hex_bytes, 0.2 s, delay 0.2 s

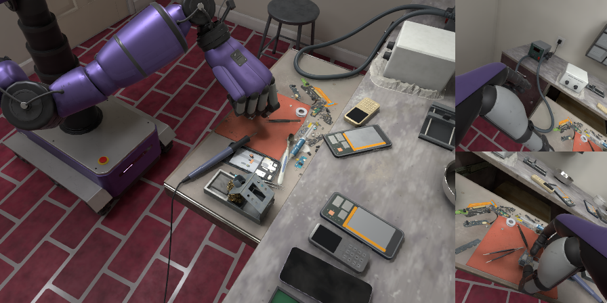R 85 713 749, 7 100 7, 77 -1 -64, 17, tips 29 52 195, 29 113 198, 11 77 117, -18 73 104, -38 71 94. L 205 475 1160, 16 61 -77, -96 -7 -25, 168, tips 26 18 216, 37 -182 218, 7 -183 219, -22 -184 213, -49 -181 180. Camera 743, 1 78 63, 100 -2 0

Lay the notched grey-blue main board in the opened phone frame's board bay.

80880A7BB800800800FC980080080080080080080080080E8047FF80C800800800800800800800800800000800800800800800800800800800800800800800800800
